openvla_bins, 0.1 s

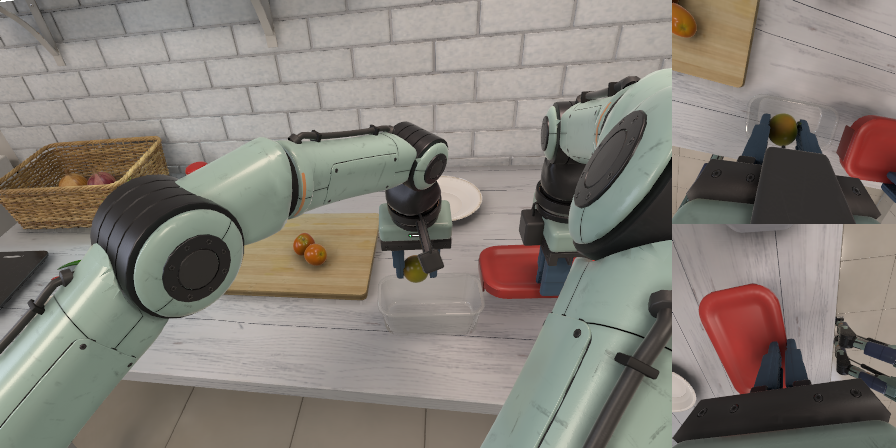R 292 78 626, 14 79 60, -10 61 -79, 11. L 123 65 704, 15 65 75, 99 -4 -16, 38. Camera 594, -14 -79 -59

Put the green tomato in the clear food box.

128 128 128 128 128 128 1 128 128 128 128 128 128 99
